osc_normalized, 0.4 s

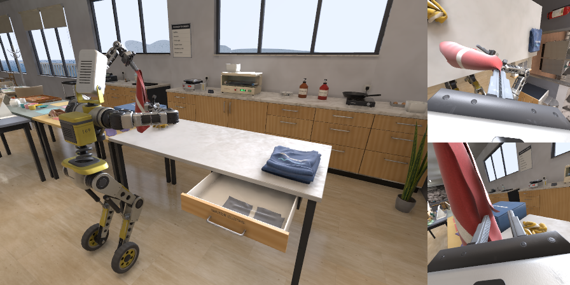R 507 6 1098, 60 80 9, 80 -60 0, 39. L 467 72 1349, 12 -63 -77, -28 -76 58, 2. Base. Camera -694 -1298 1448, 80 48 -37, 51 -86 1

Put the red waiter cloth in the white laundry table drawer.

[-0.046, 0.035, -0.006, 0.000, 0.000, 0.000, 0.35, 0.000, 0.000, 0.000, 0.000, 0.000, 0.000, 0.98, 0.000, 0.000, 0.000]
